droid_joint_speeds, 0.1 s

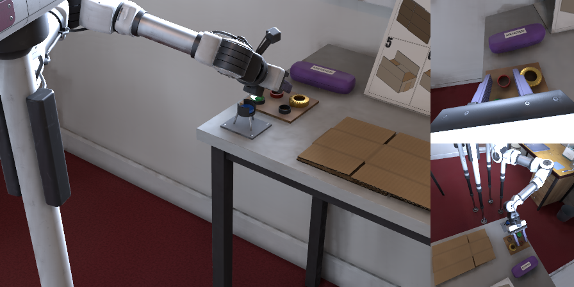R joints -23 94 103 110 145 70 -92, 816 -271 36, 78 -16 -60, -20 -98 0, 46. Torso joints 555. Base. Camera -542 -717 785, 77 34 -54, 40 -92 -1

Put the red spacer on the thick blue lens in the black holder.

[0.00, -0.04, 0.04, -0.01, 0.06, -0.01, -0.02, 0.58, 0.000, 0.000, 0.000, 0.00]
